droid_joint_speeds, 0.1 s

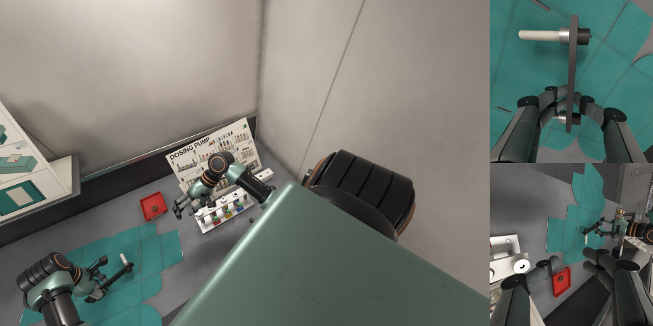R joints -2 15 112 58 -89 -62, 443 -139 208, 19 68 -70, 18 68 71, 34, tips 0 -26 145, 12 25 146, -12 25 147. L joints 22 -5 68 -5 -92 -1, 526 195 58, -4 0 -100, -100 4 4, 2, tips 0 9 145, 12 -10 147, -12 -10 146. Torso joints 908. Base. Head -50 50. Camera 103 -59 816, 41 -49 -77, -77 -64 0

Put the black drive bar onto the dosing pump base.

[0.00, 0.00, 0.00, 0.00, 0.00, 0.00, 0.73, 0.000, 0.000, 0.000, 0.000, 0.000, 0.000, 0.000, 0.000, 0.000, 0.00, 0.00, 0.00, 0.00, 0.00, 0.00, 1.00, 0.000, 0.000, 0.000, 0.000, 0.000, 0.000, 0.000, 0.000, 0.000, 0.000, 0.000, 0.018, 0.04, 0.00, 0.00]
